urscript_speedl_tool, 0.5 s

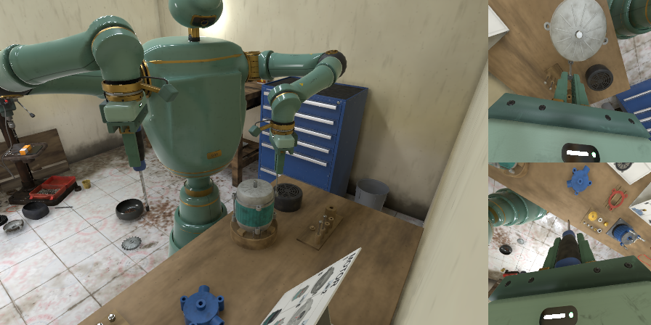R -214 263 518, 1 100 0, 10 0 -100, 29. L 111 423 761, 0 100 -1, -12 1 99, 10. Base. Camera 676, 1 47 88, 100 -1 0

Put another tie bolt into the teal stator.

speedl(in_tool([0.000, 0.000, 0.000, 0.00, 0.00, 0.00]), a=5) # right
rq_move(211) # right
speedl(in_tool([-0.001, 0.004, 0.115, 0.04, 0.01, 0.00]), a=5) # left
rq_move(255) # left
set_base([0.000, 0.000, 0.000])
